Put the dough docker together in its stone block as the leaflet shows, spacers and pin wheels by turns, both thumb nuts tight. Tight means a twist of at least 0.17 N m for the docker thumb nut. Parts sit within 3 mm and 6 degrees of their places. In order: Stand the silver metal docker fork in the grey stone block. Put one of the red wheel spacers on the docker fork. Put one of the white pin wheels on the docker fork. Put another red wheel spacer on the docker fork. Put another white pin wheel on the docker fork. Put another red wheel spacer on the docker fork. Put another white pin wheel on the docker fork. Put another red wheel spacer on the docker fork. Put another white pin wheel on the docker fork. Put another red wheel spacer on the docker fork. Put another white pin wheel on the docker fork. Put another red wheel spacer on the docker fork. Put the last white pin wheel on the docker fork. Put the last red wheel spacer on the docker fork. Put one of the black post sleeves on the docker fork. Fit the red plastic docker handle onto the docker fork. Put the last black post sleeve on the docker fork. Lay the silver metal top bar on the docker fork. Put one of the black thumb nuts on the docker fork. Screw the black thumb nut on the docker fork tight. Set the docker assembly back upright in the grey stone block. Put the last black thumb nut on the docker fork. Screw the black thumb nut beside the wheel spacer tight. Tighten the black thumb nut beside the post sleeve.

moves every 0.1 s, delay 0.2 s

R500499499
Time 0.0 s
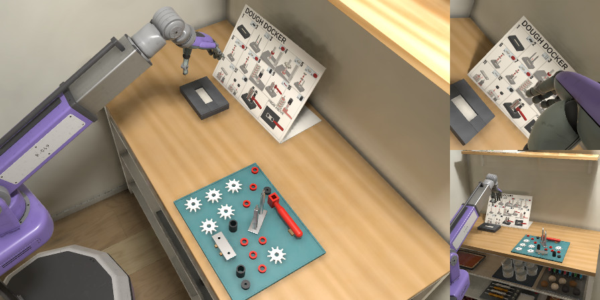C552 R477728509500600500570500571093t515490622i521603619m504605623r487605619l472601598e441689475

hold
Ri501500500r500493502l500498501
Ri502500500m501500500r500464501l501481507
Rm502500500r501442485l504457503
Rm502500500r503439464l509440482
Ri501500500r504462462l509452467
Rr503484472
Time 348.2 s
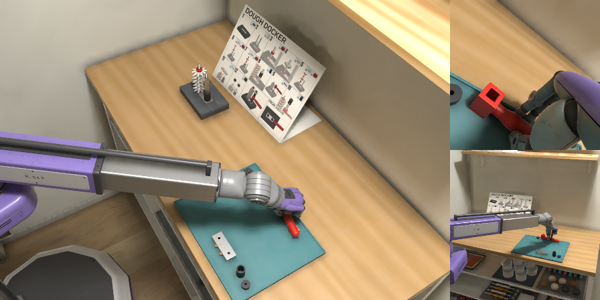C552 R542790415500600500593500537017t515530622i524562623m506561623r492530573l483532564e492736402

hold
Rr500499496l500500497
Rm500491496r500499496
hold
Rr500500496l501501499
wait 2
R500495500
R500492500
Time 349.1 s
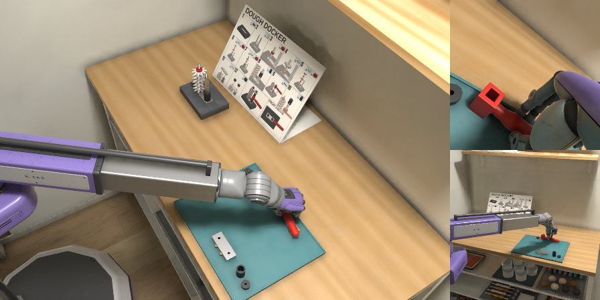C552 R542790415500600500593500537017t515530622i524562623m507561623r492528565l484531557e492736402

R499490501
R499489501
R500489500
R500489500
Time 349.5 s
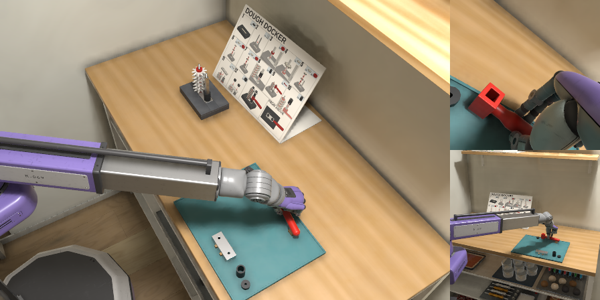C552 R542788415500600500593501537017t515530622i524562623m507561623r492528565l484531556e492734402

R499490500
R499491500
R499494500
hold
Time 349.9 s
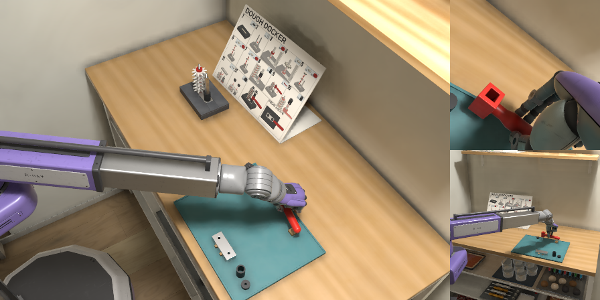C552 R542784415500600500593500537017t515530622i524562623m507561623r492528565l484531556e492731403

R499498500
hold
hold
R497494504
R495490508
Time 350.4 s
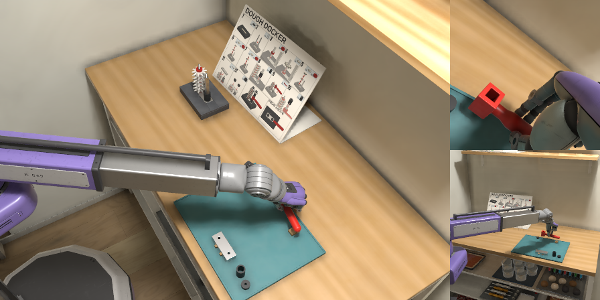C552 R542782415500600500593501537017t515530622i524562623m507561623r492528565l484531556e492730402

R493486511
R492484513
R490485518
R487487522500499500500
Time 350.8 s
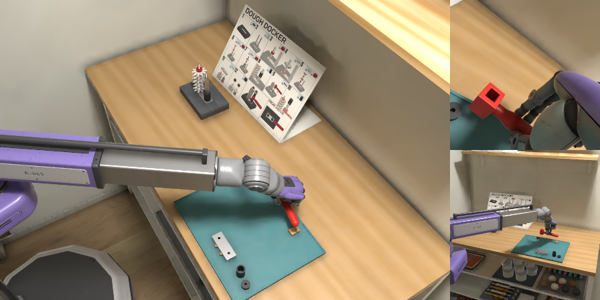C552 R540779418500600500593500537017t515530622i524562623m507561623r492528565l484531556e491727405

R486488526500498500500
R485487528500498500500
R484488530500498500500i499494499r500501498l500500501
R484488530500498500500
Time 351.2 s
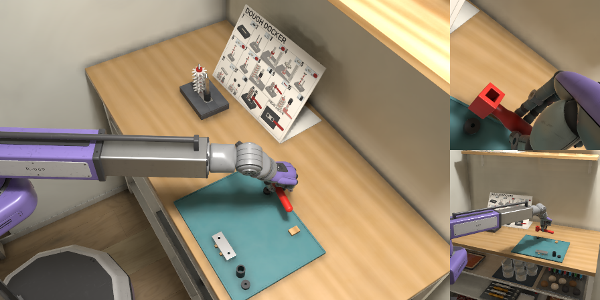C552 R535774427500600499592500538017t515530622i524562623m507561623r492528565l484531556e486723412

R484489531500498500500
R484489532500498500500
R484490532500498500500
R484490531500498500500
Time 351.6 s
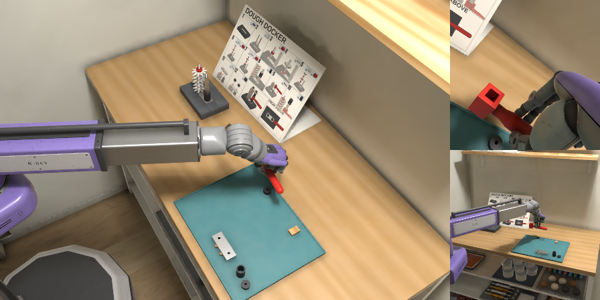C552 R529769440500600499591500540017t515530622i523562623m507561623r492529564l483531556e480719422

R483490531501498500500
R483490532501498500500
R483489531500498500500
R484488531500498500500
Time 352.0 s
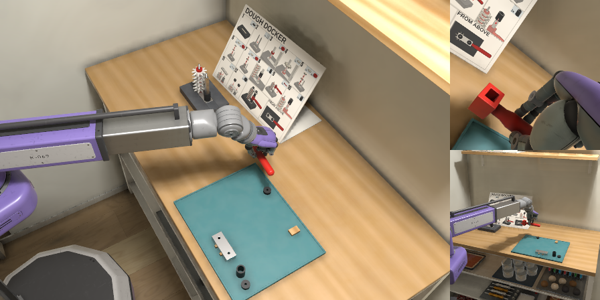C552 R522765452500600499590500543017t515530622i523562623m507561623r492529564l483531556e474716432

R484488531500498500500
R483489531500498500500
R483489531500498500500
R484489530501498500500
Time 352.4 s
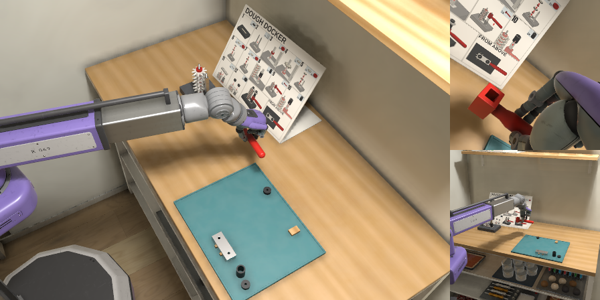C552 R515761465500600499589500545016t515530622i523562623m507561623r492529564l483531556e468712442

R484488530501498500500
R484488531500497500500
R484489531
R484489531500498500500
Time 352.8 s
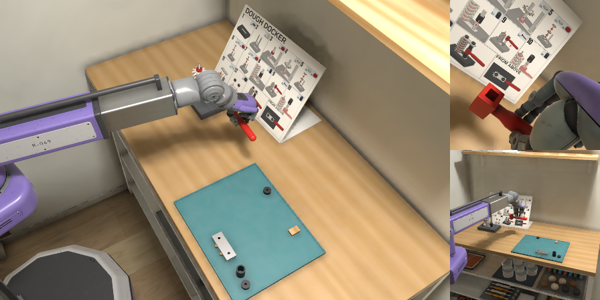C552 R509757478501600499588500548016t515530622i523562623m507561623r492529564l483531556e462709452

R484489531501498500500m499490496
R484488531500498500500
R484489531500498500500
R484490530500498500500
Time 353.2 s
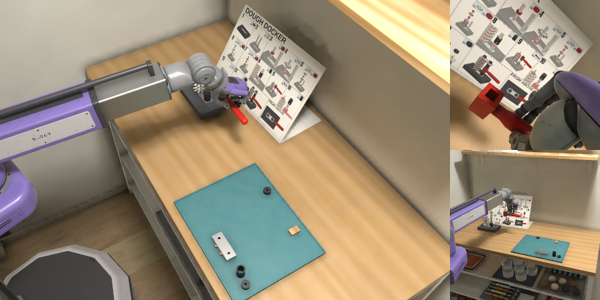C552 R502753490501600499586500550016t515530622i523562623m507561623r492529564l483531556e457705462

R486493527
R488495524501499501500
R489497524
R489498524
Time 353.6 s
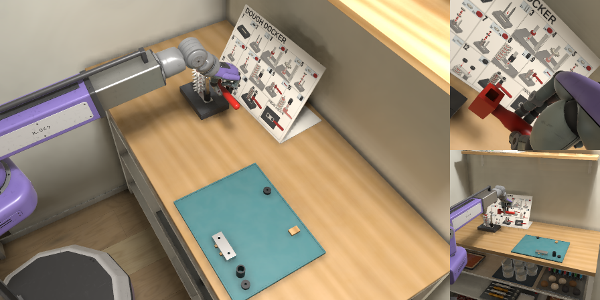C552 R496750502501600498585500552016t515530622i523562623m507561623r492529564l483531556e452702472

R489499525
R490500524
R490500522
R491500519
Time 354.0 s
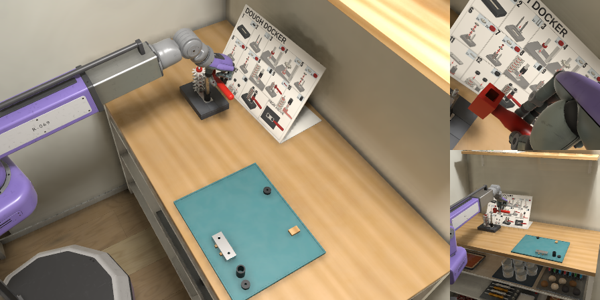C552 R492749512500600499585500552016t515530622i523562623m507561623r492529564l483531556e449702481

R493500515
R495502510
R496504505
R497505502
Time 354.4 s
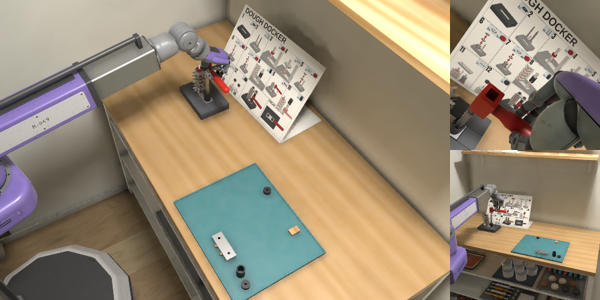C552 R488750520500600499585500552016t515530622i523562623m507561623r492529564l483531556e446702488

R499503500
R500501499
hold
hold
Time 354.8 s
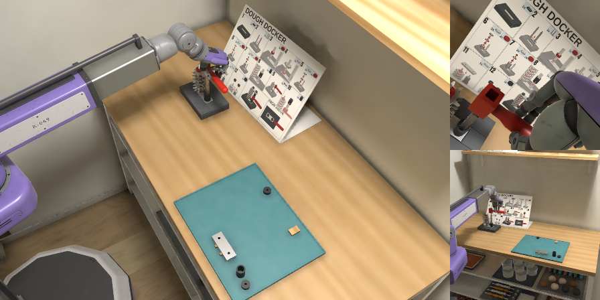C552 R488752521500600499585500552016t515530622i523562623m507561623r492529564l483531556e445704489

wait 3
R500499497
hold
R500499498500500499500
hold
hold
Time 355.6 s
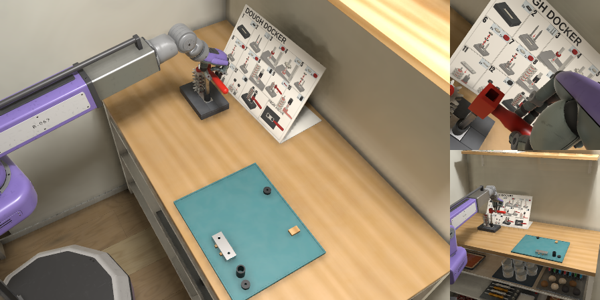C552 R488752521500600499585500552016t515530622i523562623m507561623r492529564l483531556e445704489

R499501500
R499503500
R500505500
R500506499
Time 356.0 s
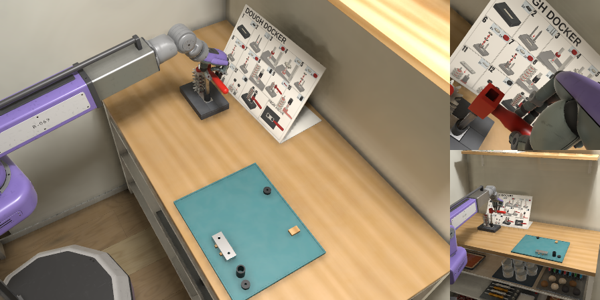C552 R488752521501600499585500552016t515530622i523562623m507561623r492529564l483531556e445704489

R500506498
R499505498t500515495i500495499m499490495
R499503499
hold
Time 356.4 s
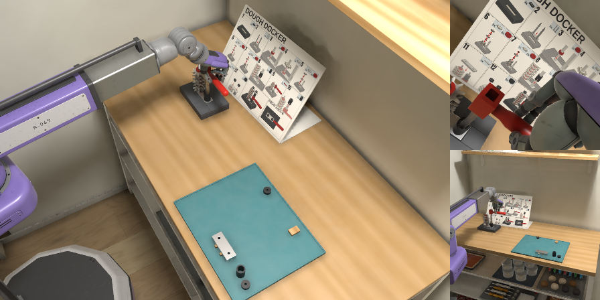C552 R488755521501600499585500553016t515530622i523562623m507561623r492529564l483531556e445707489

R500499499
hold
hold
R500499499500500501500
R500500499500501502500
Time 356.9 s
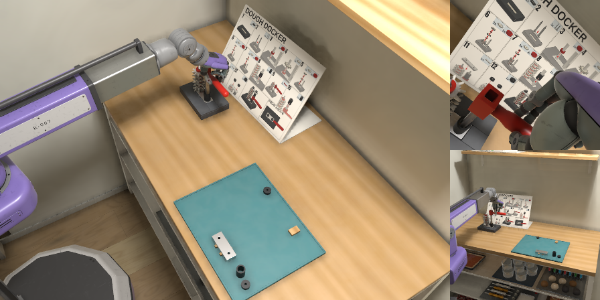C552 R488756521501600499585500553016t515530622i524561623m506561623r492529564l483531556e445708489

R500500499501501503500
hold
R500501499
R500502499
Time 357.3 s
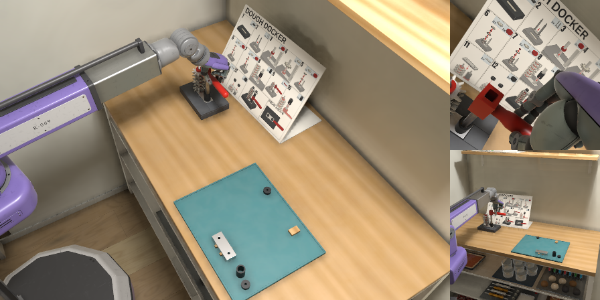C552 R488756521498600500586502552016t515530622i524561623m506561623r492529564l483531556e446707489

R499503499
R499503499
R500503499
R500502499
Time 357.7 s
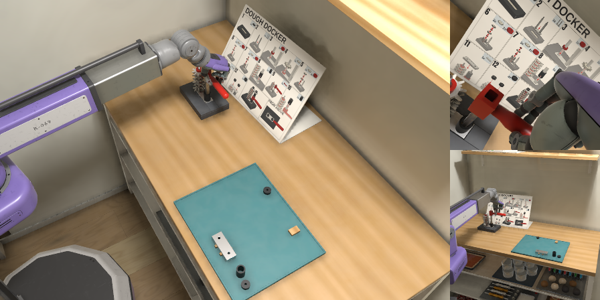C552 R488758521498600500586502552016t515530622i524561623m506561623r492529564l483531556e446708489

R500501499
hold
hold
hold
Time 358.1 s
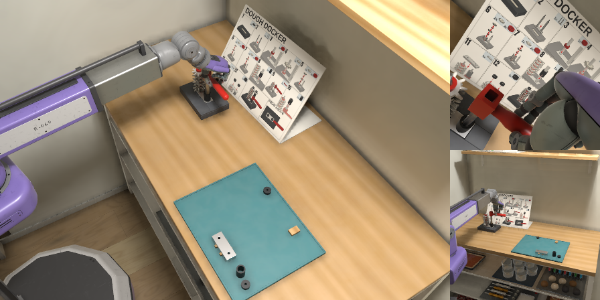C552 R488759521498600500586502552016t515530622i524561623m506561623r492529564l483531556e446709489

R499502500
R499505500
R499507499
R499507498
R499507499
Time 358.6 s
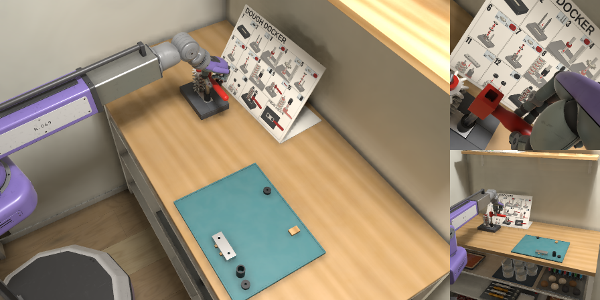C552 R488761521498600500586502552016t515530622i524561623m506561623r492529564l483531556e446711489

R499506499
R500506499
R500507499
R500507499
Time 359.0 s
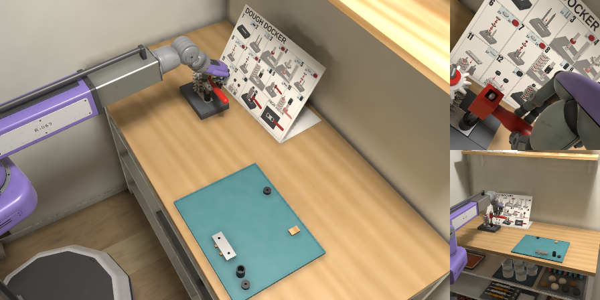C552 R488764521498600500586502552016t515530622i524561623m506561623r492529564l483531556e446713489

R499507499
hold
hold
hold
